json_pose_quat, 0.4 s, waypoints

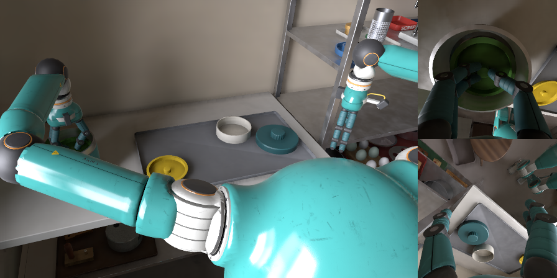R 378 -250 986, 0 0 -100, -76 64 0, 126, tips 0 -75 146, 12 74 147, -12 74 147. L 523 509 927, 1 -1 -100, 35 -94 1, 11, tips 0 10 144, 12 -18 146, -12 -18 145. Base. Camera -294 301 1534, 78 -18 -60, -21 -98 2
{"right": {"position": [0.378, -0.250, 0.986], "rotation": [0.002, 0.421, -0.907, 0.001], "gripper": 0.126, "thumb": [0.000, -0.075, 0.146], "index": [0.012, 0.074, 0.147], "middle": [-0.012, 0.074, 0.147]}, "left": {"position": [0.523, 0.509, 0.927], "rotation": [0.005, 0.984, 0.177, 0.004], "gripper": 0.011, "thumb": [0.000, 0.010, 0.144], "index": [0.012, -0.018, 0.146], "middle": [-0.012, -0.018, 0.145]}, "base": [0.000, 0.000, 0.000]}

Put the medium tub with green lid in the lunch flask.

{"left": {"position": [0.523, 0.509, 0.917], "rotation": [-0.001, 0.984, 0.177, 0.000], "gripper": 0.000, "thumb": [0.000, -0.008, 0.135], "index": [0.012, -0.002, 0.140], "middle": [-0.012, -0.004, 0.140]}}
